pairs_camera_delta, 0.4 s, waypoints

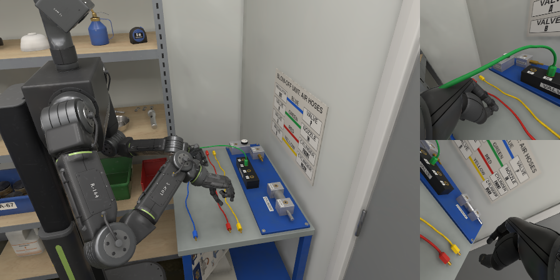R 52 194 913, 31 90 30, 94 -34 5, 13, tips 12 21 105, 13 57 105, 5 37 62, -8 34 55, -18 33 50. L -19 108 1246, 53 78 34, -18 49 -85, 0, tips 8 -41 100, 18 -37 104, 5 -37 57, -8 -35 51, -18 -34 46. Base. Camera 767, -3 -87 -50

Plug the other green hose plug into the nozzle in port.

R: position x=+0 y=+0 z=+0 grip=-1 thumb thumb_x=+0 thumb_y=+0 thumb_z=+0 index index_x=+0 index_y=+0 index_z=+0 middle middle_x=+0 middle_y=+0 middle_z=+0 little little_x=+0 little_y=+0 little_z=+0 | L: position x=-23 y=-30 z=-12 rotation rx=+0.6 ry=-0.5 rz=+0.7 thumb thumb_x=+1 thumb_y=+2 thumb_z=+1 index index_x=+0 index_y=-2 index_z=+1 middle middle_x=+0 middle_y=+0 middle_z=+0 ring ring_x=+0 ring_y=+0 ring_z=+0 little little_x=+0 little_y=+0 little_z=-1 | base forward=+0 left=+0 turn_left=+0.0
